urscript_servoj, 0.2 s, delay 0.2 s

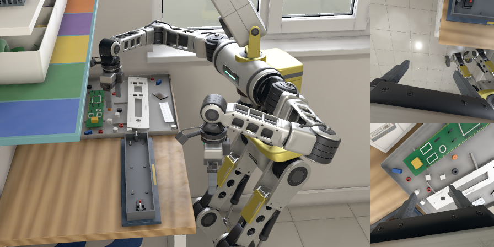R joints 83 65 -77 103 89 -98 76, 431 -328 107, 0 0 -100, -63 -78 0, 80. L joints 111 80 -91 111 -79 108 -172, 358 380 199, 0 0 -100, -42 -91 0, 110. Torso joints 357. Base. Camera 894 1469 1075, -33 -80 -51, -92 39 -1
servoj([1.4493, 1.1417, -1.3361, 1.7932, 1.5546, -1.7027, 1.3202]) # right
rq_move(70) # right
servoj([1.9416, 1.3914, -1.5818, 1.9337, -1.3749, 1.8774, -3.0066]) # left
rq_move(0) # left
set_torso([0.357])
set_base([0.000, 0.000, 0.0000])

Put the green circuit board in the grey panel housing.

servoj([1.4425, 1.1011, -1.3290, 1.4627, 1.4990, -1.6958, 0.8255]) # right
set_base([0.000, 0.000, 0.0004])
